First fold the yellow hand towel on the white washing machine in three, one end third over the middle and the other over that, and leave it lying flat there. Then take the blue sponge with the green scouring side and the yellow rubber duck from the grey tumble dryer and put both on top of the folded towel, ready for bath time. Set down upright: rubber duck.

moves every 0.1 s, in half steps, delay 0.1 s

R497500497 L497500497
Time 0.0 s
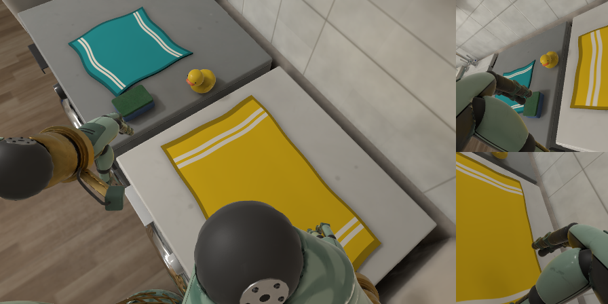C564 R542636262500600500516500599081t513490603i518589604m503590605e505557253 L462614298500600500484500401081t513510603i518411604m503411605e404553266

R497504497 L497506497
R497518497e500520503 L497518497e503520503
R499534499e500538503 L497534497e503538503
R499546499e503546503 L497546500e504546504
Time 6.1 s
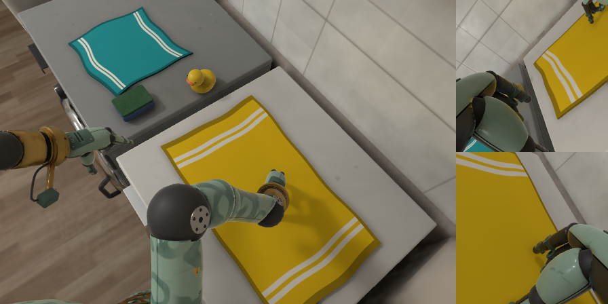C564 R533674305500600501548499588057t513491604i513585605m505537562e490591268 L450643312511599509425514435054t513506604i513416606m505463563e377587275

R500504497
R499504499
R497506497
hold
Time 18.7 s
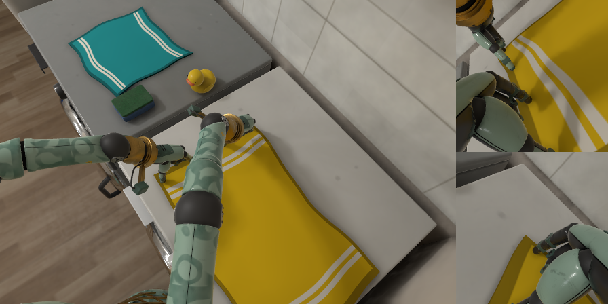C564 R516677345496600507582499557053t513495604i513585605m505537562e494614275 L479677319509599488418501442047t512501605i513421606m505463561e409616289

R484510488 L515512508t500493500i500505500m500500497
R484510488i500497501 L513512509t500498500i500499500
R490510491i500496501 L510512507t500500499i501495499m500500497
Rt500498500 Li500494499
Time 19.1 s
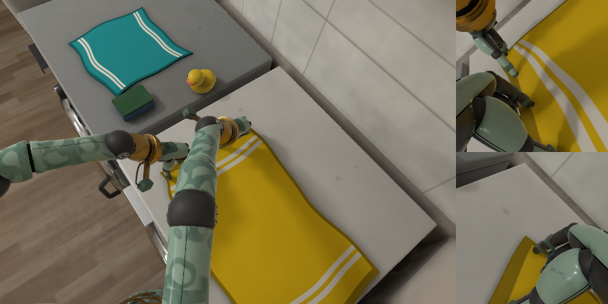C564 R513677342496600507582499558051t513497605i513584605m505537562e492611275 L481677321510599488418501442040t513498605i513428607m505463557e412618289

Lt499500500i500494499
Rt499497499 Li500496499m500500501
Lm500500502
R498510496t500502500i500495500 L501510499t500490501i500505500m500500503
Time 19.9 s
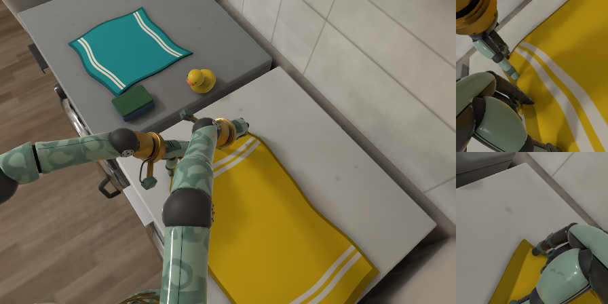C564 R511677342495600507582500558046t513501605i513581605m505537562e491609275 L483677322510599488418501442016t514481604i514444605m505463557e415620288

R491512492t500504500 L509508505t503469486i504526486m500500498
R490510491t500504500i500494500 L506506503m500500498
R490510491t500504500i500494500 L504506501m500500498
R493510493t500503500i500493500 Lt502476487i504522487m500499498
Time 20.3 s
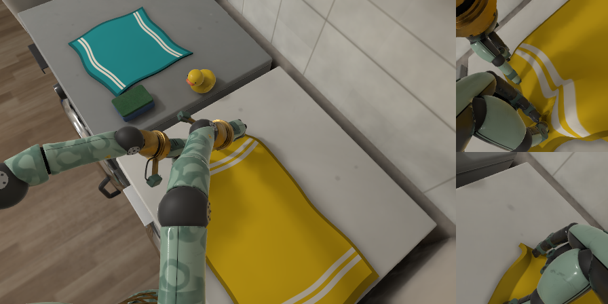C564 R510677341495600507582500558038t513506605i513576605m505537562e489607274 L485677323510599488418501442000t515467601i514454602m505463555e417622287

Rt500503500i500493500 L501508499t502474486i504523487
Ri500493500
Rt500503500i500494500 Lt502473486i505524487
R500510497t500503500i500494500 L501510499t502473485i505525486
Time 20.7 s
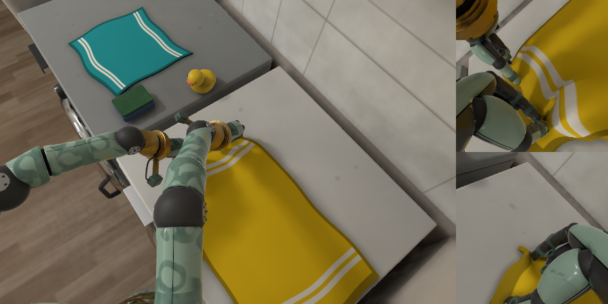C564 R509677340495600507582500558032t512509604i513570605m505537562e489607274 L485677323510599488418501442000t515466602i515454602m505462553e417622287

Rt500504500i500495500 Lt502472485i505525485
Rt500505500i500495500 Lt503471484i506526484
Ri500495500
Li505524485
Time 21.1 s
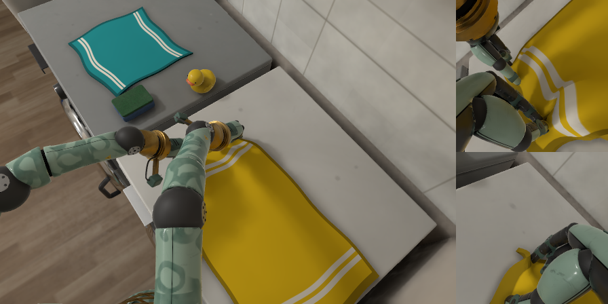C564 R509677340495600507582500558029t512510604i512567605m505537562e489607274 L485677323510599488418502442000t515462601i514457602m505462553e417623287

Ri500495500
Rt500505500
Ri500496500 Lt502475485
Rt501500500i501495500 Li505526483
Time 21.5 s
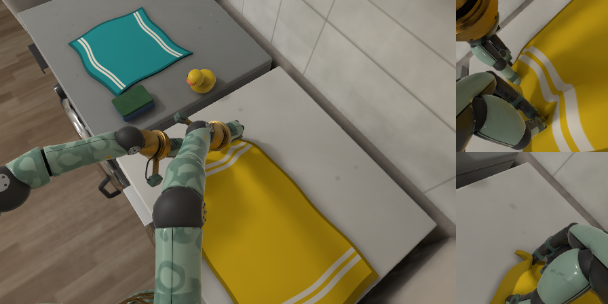C564 R509677340495600507582499558027t512511604i512564605m505537562e489607274 L485677323510599488418502442000t515462601i514456603m505462553e417623287

Rt501500500 L500510497i506526483
R503508497 L499508499
Ri500496500
R500506497i499496500 L499506499
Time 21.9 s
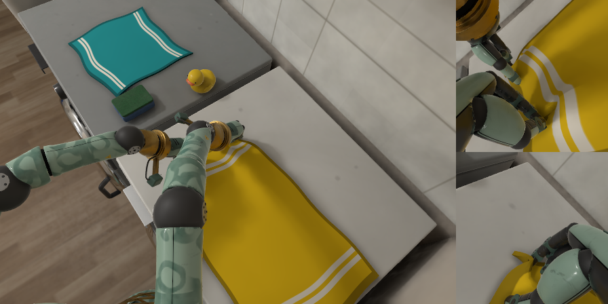C564 R509677340495600507582500557027t513509604i513561605m505537562e489607274 L485677323510599488418501442000t515462601i514456603m505462553e417622287

hold
R500504497i500495500
Ri500495500
Ri500495500 L498504496
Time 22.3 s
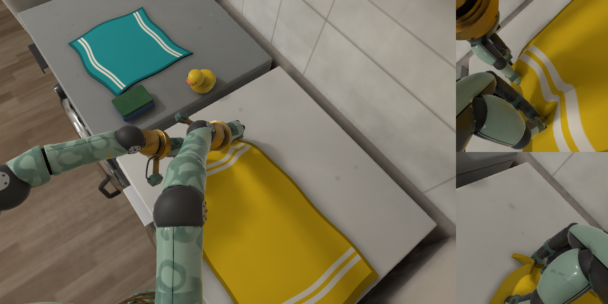C564 R509677340496600507582499557025t513509604i512557606m505537562e489607274 L485677323510599488418501442000t515462601i514456603m505462553e417622287

Ri500494500
Ri501494500
R498506496i501493500
Ri501493499
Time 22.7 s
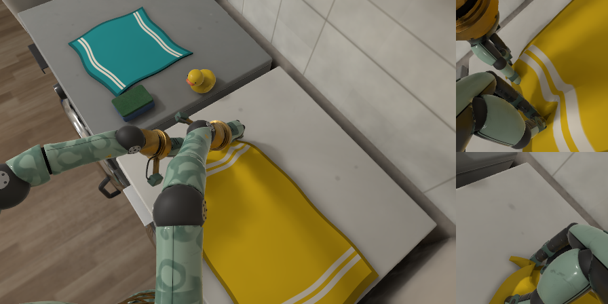C564 R509677340496600507582499557023t512509604i513552606m505537562e488606274 L485677323510599488418501442000t515461601i514456603m505462553e417622287

Ri501493499 Li506527483
Ri501493499 Le494536497
hold
Ri500495500 Lt502475485i506528482
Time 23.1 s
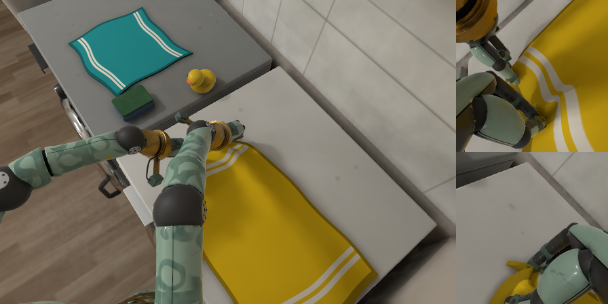C564 R509677340496600507582499558020t513509604i514546605m505537562e488606274 L486677323510599488418501442000t515461601i514455604m505462553e416626287

Ri500495499 L496504499
Ri501495499
Ri501494498 Lt502476485
Ri501496499 Li506529481
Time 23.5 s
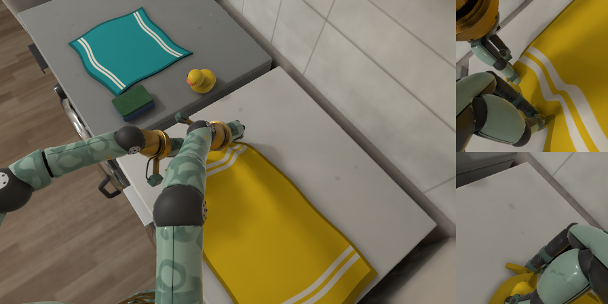C564 R509677340496600507582500557018t513509604i514542605m505537562e489606274 L485677323510599488418501442000t517459601i514455604m505462553e416626287

hold
Lt494507504i499498502m500501507
Rt500510499i500496498 Lt494505504i500500502m500501510
Rt501526496i503482491m500500498 Lt494503503i500501501
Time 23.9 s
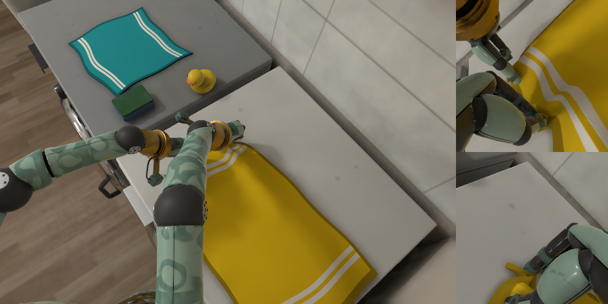C564 R509677340495600507582500557017t513509604i515541605m505537562e489606274 L485677323510599488418501442000t517462603i514455605m505463556e416626287

Rt503538489i506471481m500500497 Lt497497501i501504500
Rt504537487i507472479 Lt498495500i501505499m500500501
Rt504535485i507473478m500500497
R501504499m500500497 L499508499i501507498
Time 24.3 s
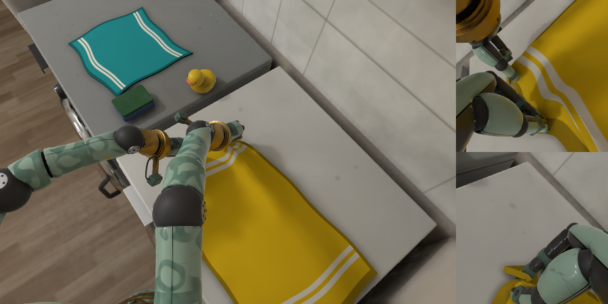C564 R509677340495600507582500557002t513521603i516533602m505537559e489607274 L485677323510599488418501442000t515463605i514455606m505463563e416626287

R501504499501500499500t504535485 Lt500482493i503517493m500500499
Rt504536484m500500497 Lt502468484i506528484m500500497
Lt504460475i508536475
Rt504536484m500500498 Lm500500497
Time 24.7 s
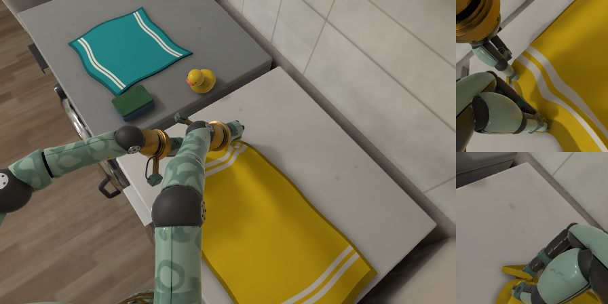C564 R509677340496600508582499557001t513522603i516534602m505537556e488607274 L485677323510599488418501442000t515462605i514456606m505463560e416626287

Rm500500498 Lm500500497
Lt501463477
Rm500501498 Lt497469479i508533477m500500497
Lt496474482i507529479
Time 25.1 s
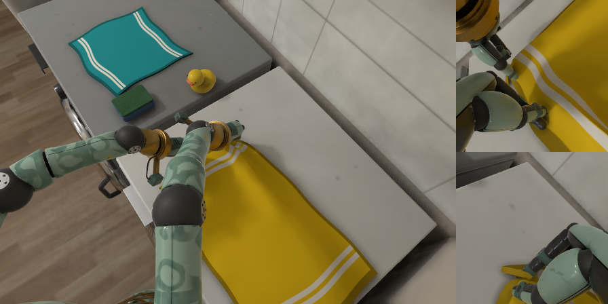C564 R509677340496600507582499557001t513522604i515534602m505537554e488606274 L486677324510599488418501442000t524449600i515463603m505463557e416626287

Lt495476483m500500497
hold
Lt494477484m500500498
Lm500499498
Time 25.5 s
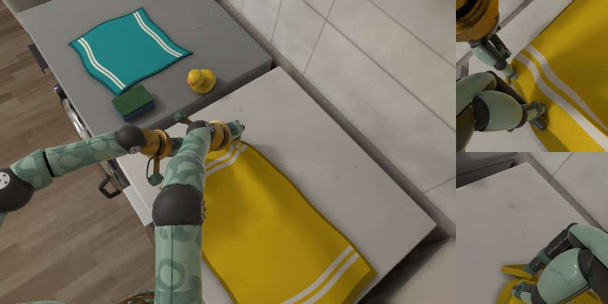C564 R509677340496600507582499557002t513522604i515534602m505538553e488606274 L486677324510599488418501442000t525448600i515463603m505463554e416626287

R498504496
R497504494
Ri507472477
hold
R498500496500500500500 L498500496500500500500
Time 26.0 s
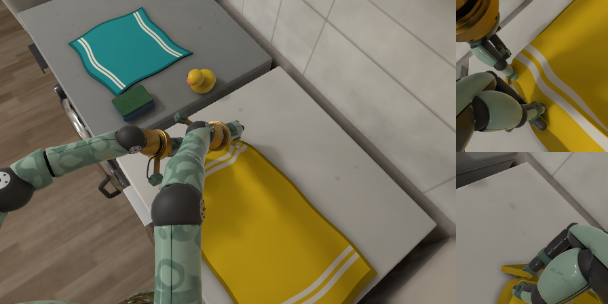C564 R509677340496600508582499557001t513522604i515534602m505538553e488606274 L486677324510599488418501442000t525448600i515463603m505462553e416626287

hold
L496500496
hold
hold
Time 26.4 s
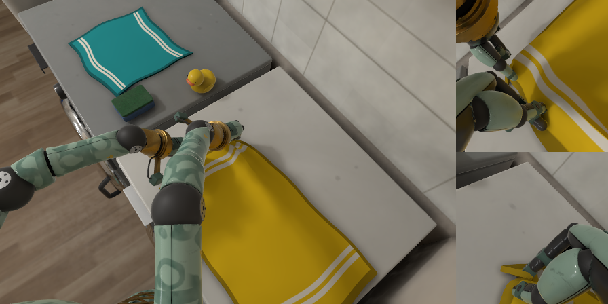C564 R509677340495600507582500557001t513522604i515534602m505538553e488605274 L486677324510599488418501442000t525448600i515464603m505462553e416626287

hold
hold
Li506527480
hold
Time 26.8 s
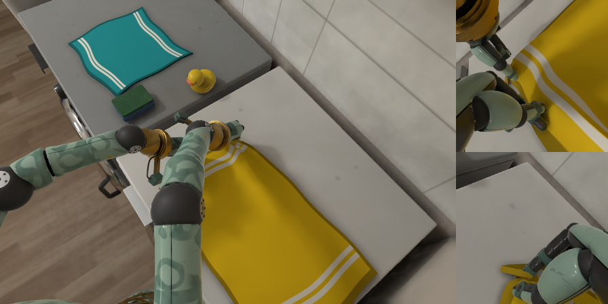C564 R509677340495600507582500557001t513522604i515534602m505538553e488605274 L486677324510599488418501442000t525448600i515464603m505462553e416626287

hold
hold
Ri507472477
hold
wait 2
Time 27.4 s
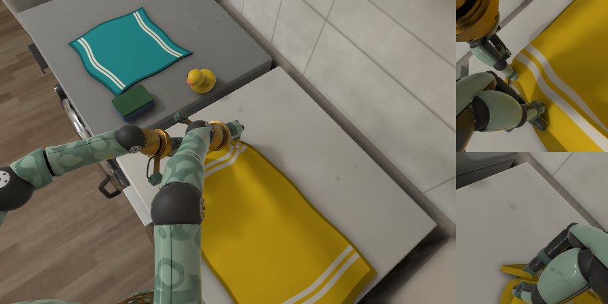C564 R509677340495600507582500557001t513522604i515534602m505538553e488605274 L486677324510599488418501442000t525448600i515464603m505462553e416626287

hold
hold
hold
hold
hold
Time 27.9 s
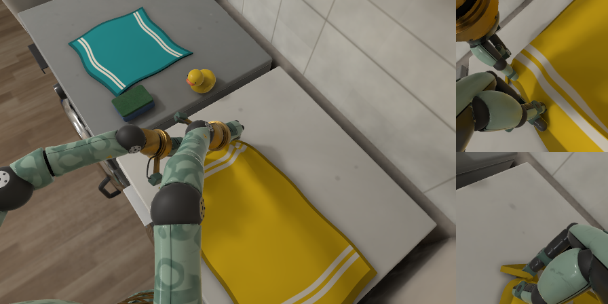C564 R509677340495600507582500557001t513522604i515534602m505538553e488605274 L486677324510599488418501442000t525448599i515464602m505462553e416626287

hold
hold
Li506526481
hold
hold
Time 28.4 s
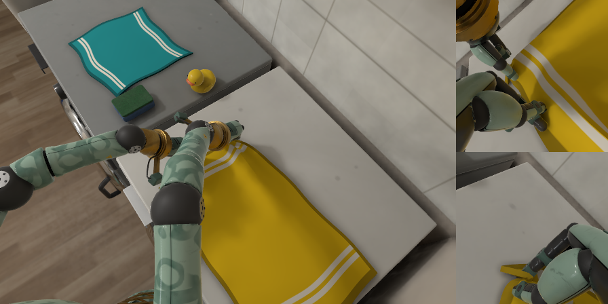C564 R509677340495600507582500557001t513522604i515534602m505538553e488605274 L486677324510599488418501442000t525447599i515464602m505462553e416626287

hold
Ri507472477
hold
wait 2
L491486498t496479485
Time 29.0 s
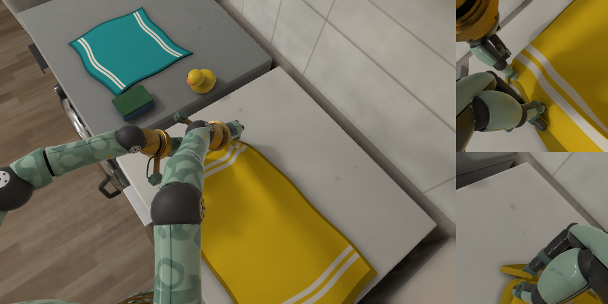C564 R509677340495600507582500557001t513522604i515534602m505538553e488605274 L486677324510599488418501442000t525447599i515464602m505462553e416626287

L489472498t495491494i503514491m500501501
L487470491500496500500t491519505i499488503m500501506
L485474481501494501500t487549506i496464504m500500507
L486480471501492501500t488547506i496460504m500499506
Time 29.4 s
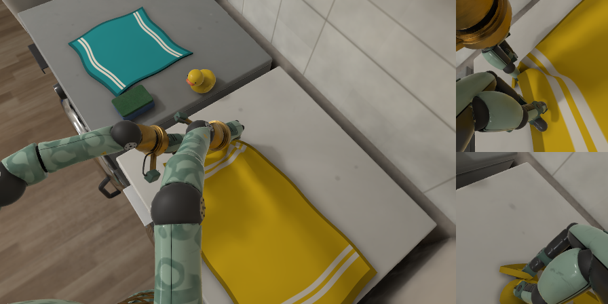C564 R509677340495600507582500557001t513523604i515534602m505538553e488605274 L484672323510599488419501441000t525452600i515462603m505463556e411621289

L487484464500492500500i498466502m500500505
L490488461500492500500t496521498i500482498
L491490465501492501500
L495494479501494501500i501496499
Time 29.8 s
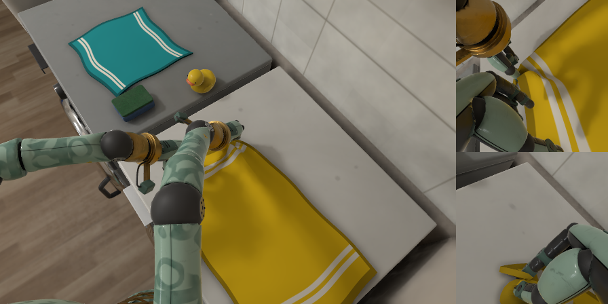C564 R509677340495600507582500557001t513523604i515534602m505538553e488605274 L481669317510599490423501437039t514495606i512424606m505463562e407617290

L498498490
L498500496
hold
Ri507472477
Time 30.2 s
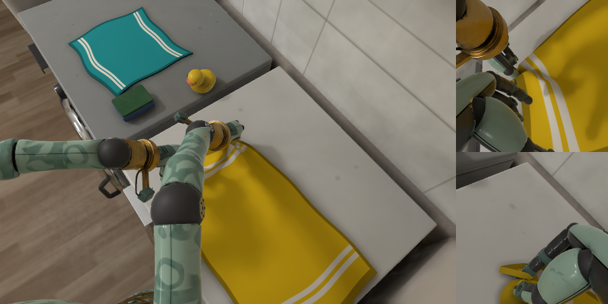C564 R509677340495600507582500557001t513523604i515534602m505538553e488605274 L481668315510599491424501435047t513501604i513420605m505463562e406615290

hold
hold
hold
L505504513503510503500t500496501i500504501
L510508531506520505500t500489501i500511501m500500498
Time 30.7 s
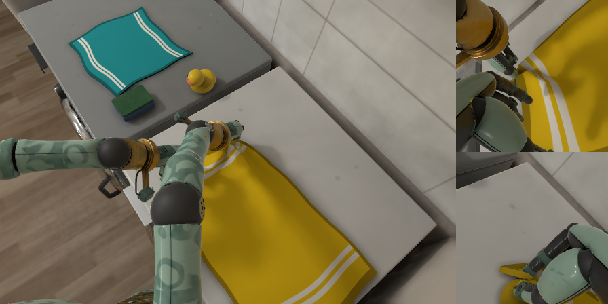C564 R509677340495600507582499557001t513523604i515534602m505538553e488605274 L481668315509599491424501435047t513501604i513420605m505463562e407616290

L513518533506522505500t500495501i500505501m500500499
L510530528506520505500t500489500i500511500m500500498
L503534514506512503500t500504499i500495499m500500501
L500534500503504500500t500505499
